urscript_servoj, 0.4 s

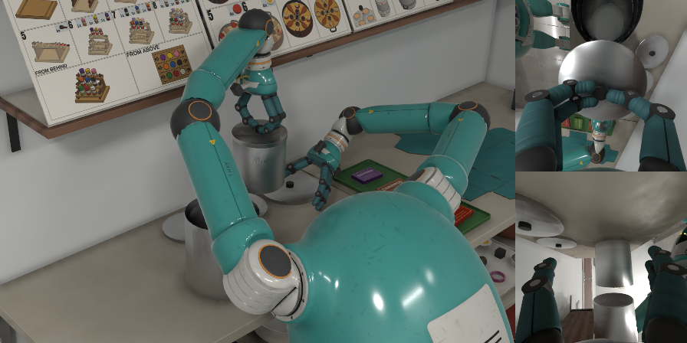R joints 78 98 -58 101 -26 62 2, 480 -255 105, 0 82 -57, -100 0 -1, 126, tips 0 -75 145, 12 74 147, -12 74 147. L joints 151 24 -74 57 -59 109 78, 452 -101 330, -7 -1 -100, 99 10 -7, 11, tips 0 15 130, 12 -15 132, -12 -11 132. Torso joints 354. Base. Camera -753 1033 1110, 64 -60 -47, -68 -73 1
servoj([1.3538, 1.7120, -1.0110, 1.7543, -0.4553, 1.0900, 0.0405]) # right
rq_move(0) # right
set_thumb([0.000, -0.075, 0.145]) # right
set_index([0.012, 0.074, 0.147]) # right
set_middle([-0.012, 0.074, 0.147]) # right
servoj([2.6421, 0.4181, -1.2950, 0.9889, -1.0373, 1.9100, 1.3699]) # left
rq_move(232) # left
set_thumb([0.000, 0.015, 0.130]) # left
set_index([0.012, -0.015, 0.132]) # left
set_middle([-0.012, -0.011, 0.132]) # left
set_torso([0.354])
set_base([0.000, 0.000, 0.0000])

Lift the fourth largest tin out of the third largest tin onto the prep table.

servoj([1.3536, 1.7126, -1.0109, 1.7563, -0.4552, 1.0883, 0.0410]) # right
servoj([2.6388, 0.2959, -1.3027, 0.8502, -1.0802, 1.8971, 1.2278]) # left
rq_move(255) # left
set_thumb([0.000, -0.001, 0.118]) # left
set_index([0.012, 0.001, 0.122]) # left
set_middle([-0.012, 0.004, 0.122]) # left
set_base([0.000, 0.000, -0.0002])
